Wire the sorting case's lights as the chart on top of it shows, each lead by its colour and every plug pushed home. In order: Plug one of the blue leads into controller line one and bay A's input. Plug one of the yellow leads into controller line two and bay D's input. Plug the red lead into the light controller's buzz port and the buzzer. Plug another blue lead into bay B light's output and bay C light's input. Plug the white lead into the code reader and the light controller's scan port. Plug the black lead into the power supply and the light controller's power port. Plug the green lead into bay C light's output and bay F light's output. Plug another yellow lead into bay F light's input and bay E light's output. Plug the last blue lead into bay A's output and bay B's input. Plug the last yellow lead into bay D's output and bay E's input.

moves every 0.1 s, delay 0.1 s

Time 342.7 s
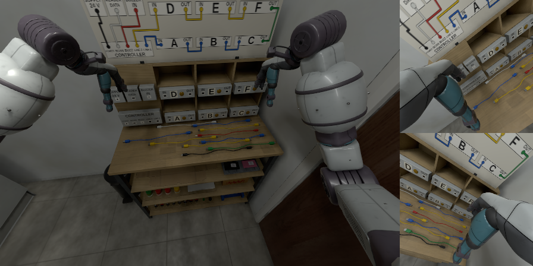C546 R569582380500600500499500600119t521487652i530630654m506630655e616613296 L419584377500600500501500400119t521513652i530370654m506370654e352585275 E499545

hold
E501490
E502468
E503444
E504434
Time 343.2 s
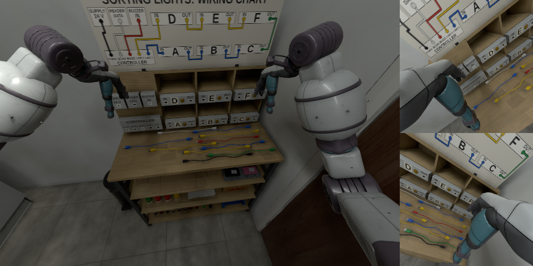C541 R570584379500600500500500600119t521487652i530630654m506630655e617615295 L420586377500600500500500400119t521513652i530370654m506370654e353587276 E499539

E503447
hold
hold
hold
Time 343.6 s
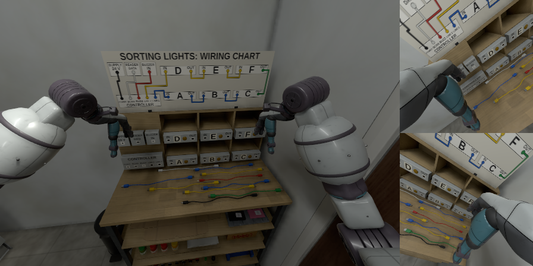C530 R571589378500600500501500600119t521487652i530630654m506630655e617620294 L422591377500600500499500400119t521513652i530370654m506370654e353592277 E500529

hold
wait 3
B502503500
B508509500
B514517500
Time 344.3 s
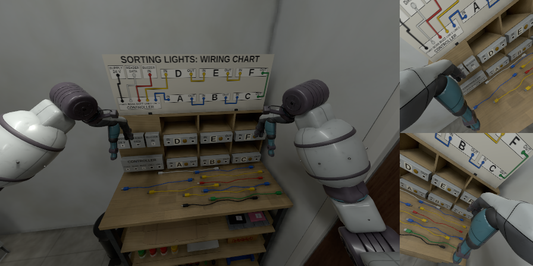C530 R571589378500600500501500600119t521487652i530630654m506630655e616620295 L422590377500600500499500400119t521513652i530370654m506370654e352592278 E500529

B520525500
B524530500
B526532500
B525530500
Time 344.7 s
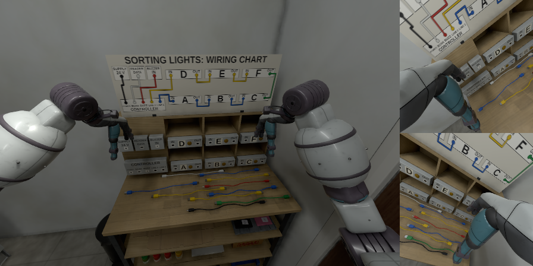C530 R571589378500600500501500600119t521487652i530630654m506630655e616620295 L422591377500600500499500400119t521513652i530370654m506370654e352592278 E500529

B521526500
B516520500
B510513500
hold
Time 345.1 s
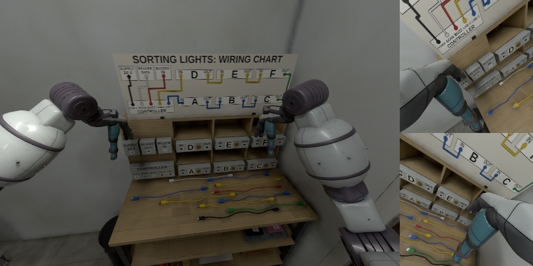C530 R571589378500600500501500600119t521487652i530630654m506630655e618620293 L422591377500600500499500400119t521513652i530370654m506370654e353592276 E500529

hold
hold
hold
hold
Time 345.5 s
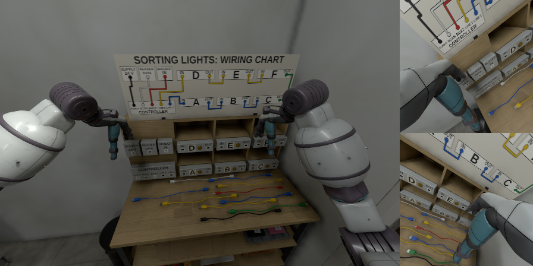C530 R571588378500600500501500600119t521487652i530630654m506630655e617620294 L422590377500600500499500400119t521513652i530370654m506370654e353592277 E500529

hold
hold
hold
hold
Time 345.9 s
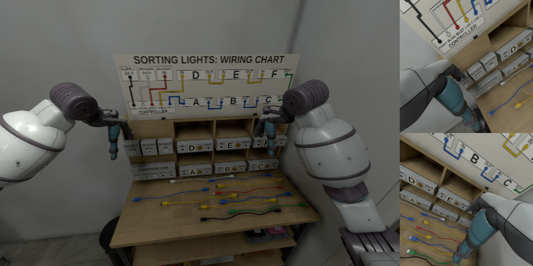C530 R571589378500600500501500600119t521487652i530630654m506630655e618620293 L422591377500600500499500400119t521513652i530370654m506370654e354592276 E500529

hold
hold
Li499500500m500503500
Li497500500m500524497
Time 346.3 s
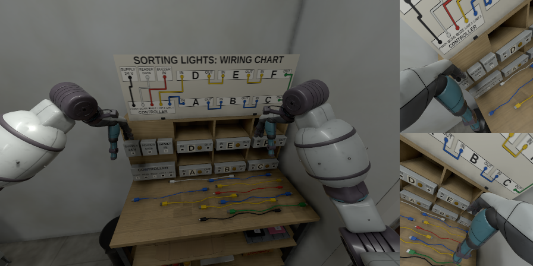C530 R571589378500600500501500600119t521487652i530630654m506630655e617620294 L422591377500600500499500400119t521513652i530370654m506370654e353592277 E500529

Li494500500m501558479
Li493500499m502567450
Lm502546446
Lm502517463
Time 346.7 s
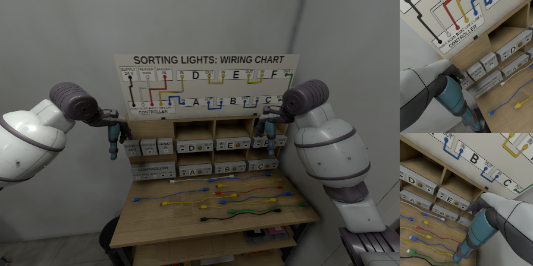C530 R571589378500600500501500600119t521487652i530630654m506630655e617620294 L422591377500600500499500400088t521514652i523373654m507438618e353592277 E500529

hold
Lm500500495
Lm500500498
Ri499500500m500497500
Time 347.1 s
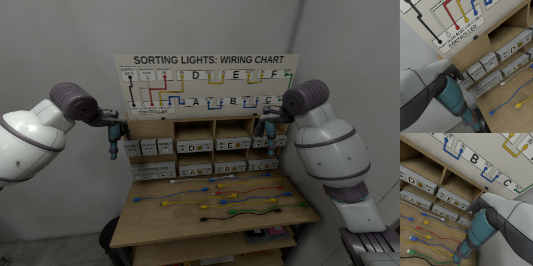C530 R571589378500600500501500600119t521487652i530630654m506630655e617620294 L422591377500600500499500400083t521514652i522374654m508445593e353592277 E500529

Ri497500500m500476497
Ri494500500m501442479
Ri493500499m502433450
Rm502454446
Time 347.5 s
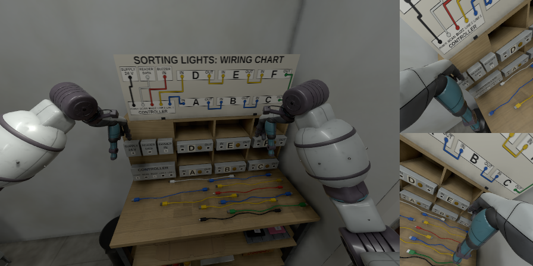C530 R571589378500600500501500600093t521486652i524628654m507571631e617620294 L422591377500600500499500400083t521514652i522374654m509446593e353592277 E500529

Rm502483463
hold
Rm500499495
Ri499499500m500500498 Lt500499500i499501500
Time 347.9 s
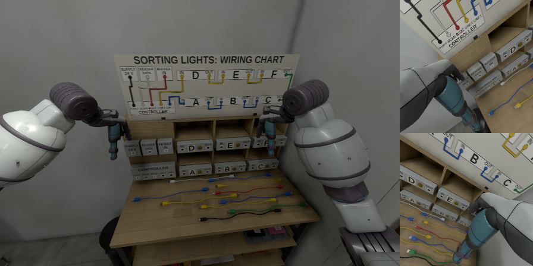C530 R571589378500600500501500600083t521486652i522626654m508554594e617620294 L422591377500600500499500400083t521514652i522374654m509446593e353592277 E500529

R499501500t500504501i499495500 L500501500t500496501i499505500
R497503501500500499500t500507501i500493500e507496498 L500504500t500493501i500507500
R493508501t500510501i500493499e513492496 L499508500500500502500t500491501i500507499
R491512502500499498500t500510500i500494498e516491494 L499512500500499503500t500490501i500506499
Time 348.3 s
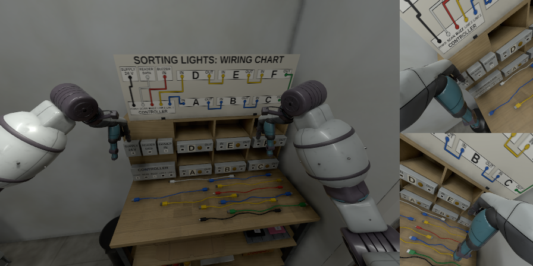C530 R570590379501600500501500600071t522494653i521615655m508554593e620618293 L422592377499600500499500400071t522506653i521385655m509446593e353593276 E500529

R487518503500499497500t500510500i500493499e518489494 L500517500500499503500t500490500i500507499
R482522504501499496500t500510500i500492500e519486494 L500521500500499504500t500489500i500508500
R478527504501499496500t500511500i500490500e510492497 L500525500499499505500t500489500i500510496
R475528505501498496500t500511500i500490500 L500527500500499505500t500491498i501510490
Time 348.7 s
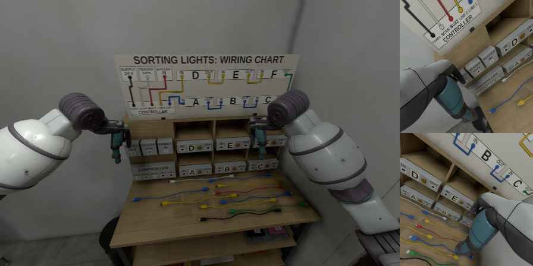C530 R563599380507600500499500600053t522507653i521605654m508554593e626613291 L421601377493600499501500400052t522493653i521395654m509446593e353595275 E500529

R474530506500498495500t500511500i500489500 L500530500500499505500t500490492i502510485
R475529506501499495500t500511500i500489500 L500530499500498505500t502490486i503509485
R477529506501499495500t500510500i501489500 L501529499500498506500t502490482i502509490
R478530505501498495500t500510500i501495500 L501529500500499506500t502493487i501504496
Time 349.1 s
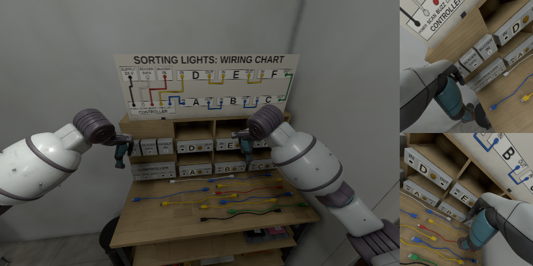C530 R553612383515599501497499600032t521520653i522592654m509554593e621618293 L421613377486599499504500400031t524479640i525409636m509446593e354599273 E500529

R477530505501498495500t500509500i501496500 L501529501499499506500t500495493i500503499
R477530505500499495500t500499500i500498500 L500529501499499506500t500496498i500503500
R475531505500499494500t501506499i501488499m500500498 L500529500500499505500
R474530505501498494500t500501500i500499500m499500500 L499530499500499505500
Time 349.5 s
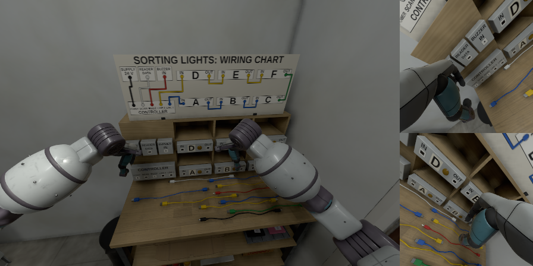C530 R543624385523597501495500600024t522526653i523586654m509554592e614622295 L421626377477597498505499400024t524473633i525413635m509446593e356603273 E500529

R473530504501498495500t500504500i500501500m500500501 L500530499500498506500t500499500
R475529505501498495500t500509499i501493499m500500499e484507505 L501529500500498506500t500498500i500503499m500500499e504508500
R476530505501498495500t499499500i499501500m500500499 L501530501500499505500t500499500i500499500m500501500
R476529505501499495500t499499500m500500501 L500530501500499505500t500499500m500500501
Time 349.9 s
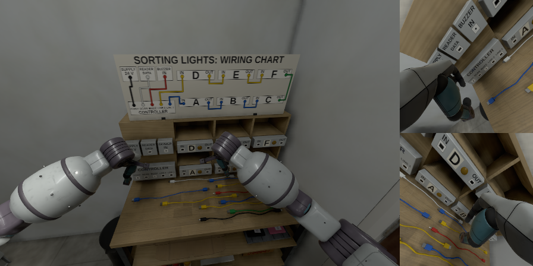C530 R533637388531595503492499600014t522533653i523581654m508554592e606625297 L420638377470595497508499400021t524471633i525415635m509446593e358607273 E500529

R475529504500499495500m500500501 L500531500500499506500t500499500i500498500m500500501
R476529504501498494500m500500501 L499530500500499506500
R476529505501498494500 L499530500500499506500
R476530504501498495500 L500531500500499505500
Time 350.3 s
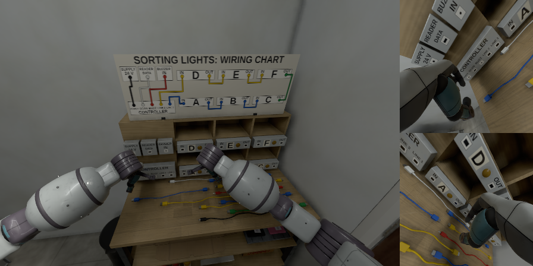C530 R523649389539592504490500600020t521530653i522586654m508554593e597629299 L420651377462592496509499400021t524470633i525413635m509446593e361612272 E500529

R478528505501499495500 L500529500500499505500
R480528504501499495500e478511499 L500527500500499505500e507508502
R483524504501499496500 L501522499500499504500
R487519502500499497500 L500518499500499503500
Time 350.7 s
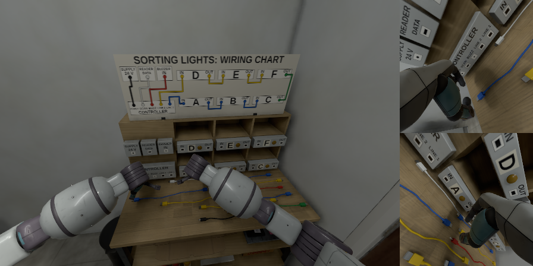C530 R515661391545589505489500599020t521530653i522586654m508554593e587633300 L420662377456590495511500401021t524470633i525413635m509446593e364616273 E500529

R491512502 L500513499500499503500
R494509501501499499500 L501508500
hold
R499502500 L500501500
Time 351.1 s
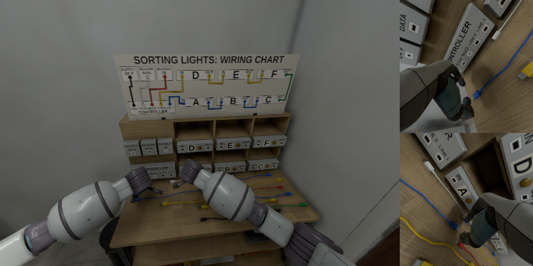C530 R512665392547588506488500599020t521530653i522586654m508554593e585633300 L420666377453588494512500401021t524470633i525413635m509446593e365617273 E500529

hold
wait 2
Lt500501503i499498505
Lt500509512i497488514
Lt500524519i496472518
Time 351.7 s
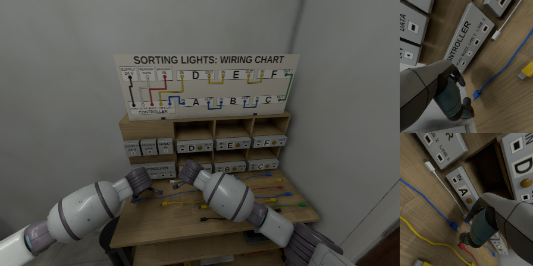C530 R512665392547588506488500599020t521530653i522586654m508554593e585634300 L420666377454588495512500401026t524473638i524408642m509446593e365618273 E500529

Lt499535516i498468513
Lt501532507i500476504
Lt498518500
Lt498508498i500495498
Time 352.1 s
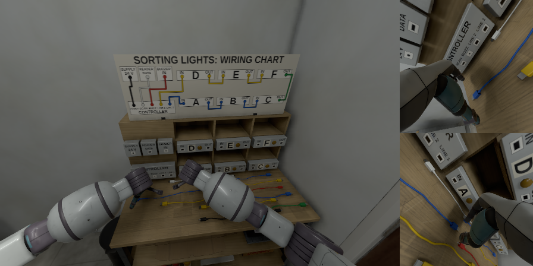C530 R512665392547588506488500599020t521530653i522586654m508554593e585634300 L420666377454588495512500401079t524510653i522376655m509446593e365618273 E500529

hold
Li500494498
hold
hold
